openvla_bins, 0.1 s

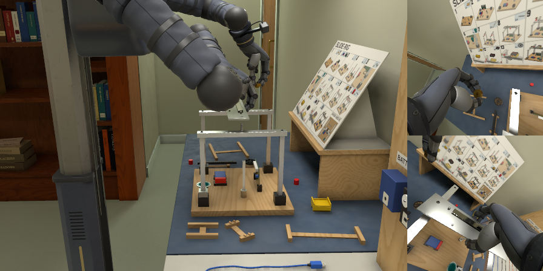R 92 -83 1138, 1 96 28, 100 -1 -1, 49, tips 15 14 124, 23 78 125, 6 78 125, -10 43 56, -22 42 51. L 179 -179 1316, -5 98 22, -75 11 -65, 17, tips 15 -29 124, 24 -61 125, 6 -62 125, -10 -43 56, -22 -42 51. Base. Camera 1362, -2 -95 -30

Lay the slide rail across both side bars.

128 129 128 128 128 128 93 128 128 128 128 128 128 128 128 128 128 128 128 128 128 128 128 128 128 128 128 128 7 128 128 128 128 128 128 128 128 128 128 128 128 128 128 128 128 128 128
